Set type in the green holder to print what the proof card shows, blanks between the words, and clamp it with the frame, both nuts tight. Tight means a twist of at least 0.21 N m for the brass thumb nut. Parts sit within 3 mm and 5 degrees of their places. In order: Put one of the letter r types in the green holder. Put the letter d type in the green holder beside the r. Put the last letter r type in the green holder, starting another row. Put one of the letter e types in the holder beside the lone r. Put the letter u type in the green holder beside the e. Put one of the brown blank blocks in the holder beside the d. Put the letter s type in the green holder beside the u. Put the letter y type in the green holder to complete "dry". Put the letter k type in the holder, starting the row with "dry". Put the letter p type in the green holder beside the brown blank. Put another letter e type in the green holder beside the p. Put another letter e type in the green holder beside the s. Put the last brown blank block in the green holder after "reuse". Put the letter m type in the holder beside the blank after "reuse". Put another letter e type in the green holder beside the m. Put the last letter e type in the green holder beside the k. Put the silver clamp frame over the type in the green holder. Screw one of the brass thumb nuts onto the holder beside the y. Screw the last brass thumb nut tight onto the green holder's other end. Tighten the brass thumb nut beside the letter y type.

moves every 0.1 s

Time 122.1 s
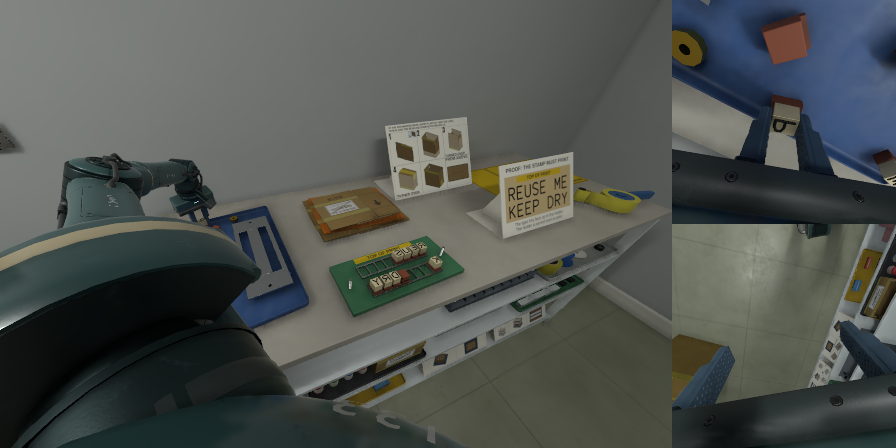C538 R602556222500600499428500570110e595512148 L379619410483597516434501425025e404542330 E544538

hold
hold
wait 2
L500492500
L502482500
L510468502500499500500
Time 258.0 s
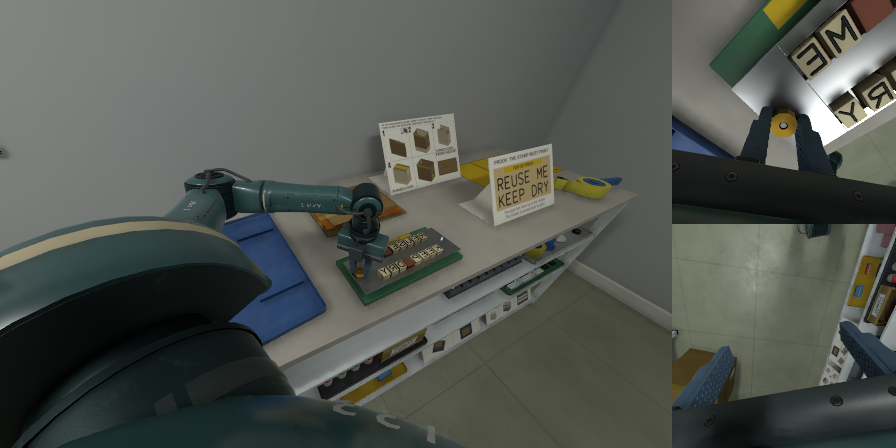C538 R602556222499600499428500570110e595511147 L510615349501600501584500446025e435555347 E544538

L497500500500558501500
L497500500500558501500
L497500500500558501500
L497500500500558501500
L497500501500558501500
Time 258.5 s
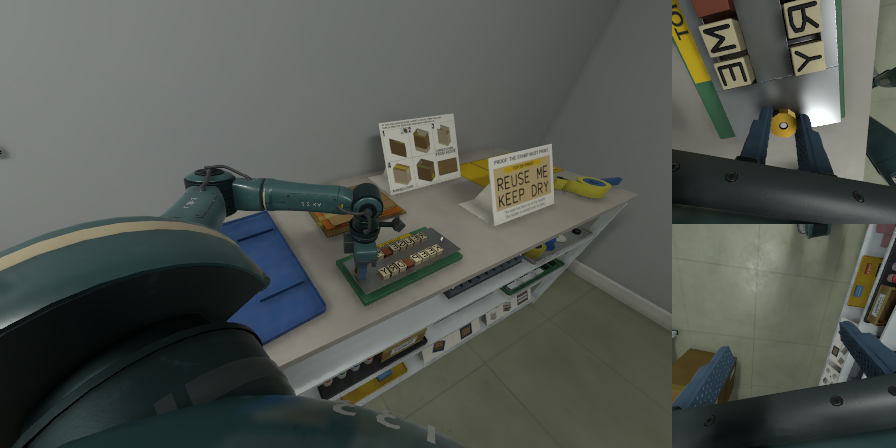C538 R602556222499600499428500570110e595511148 L511615349501600500493500400025e436554347 E544538

L496500501500557501500
L496500502500558500500e500493501
L497500502501557500500e500493501
L497500502501558500500
L497500502501558500500
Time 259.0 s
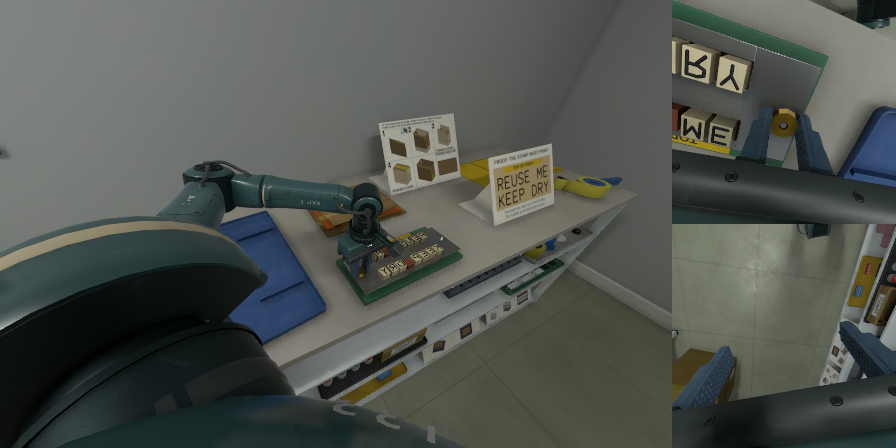C538 R602555222499600499428500570110e595511148 L512614348501600499410500456025e436551347 E544538

L497500503501558500500
L498500503501557500500
L498500503501557500500
L498500503501558500500
L499500502501558499500
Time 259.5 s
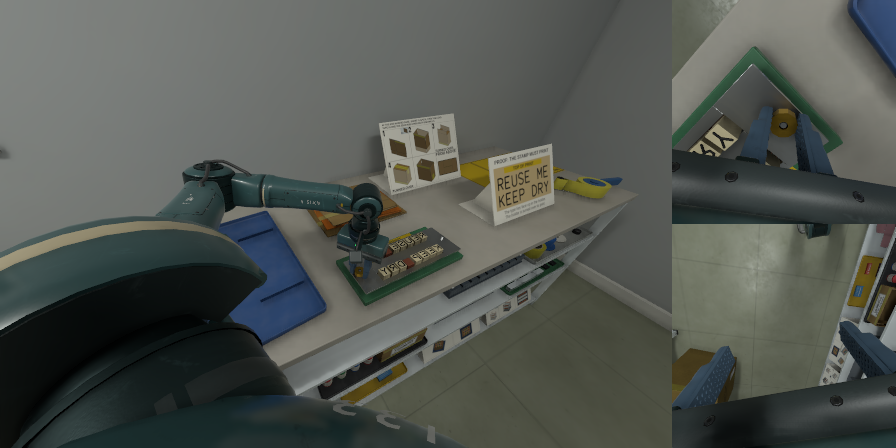C538 R602555222500600499428500570110e595511148 L511614347499600499418500557025e436551347 E544538

L499500502501557499500
L499500502501554499500e499495500
L499500502500535500500
L499500501500514500500
hold
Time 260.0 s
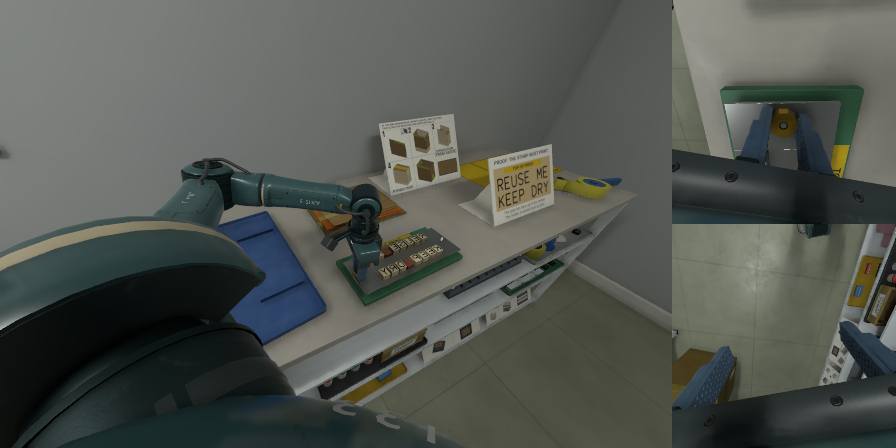C538 R602556222500600499428500570110e595512148 L510615347500600500476500597025e436550348 E544538

hold
L499500501500499500515
L499500501500499500511
hold
hold
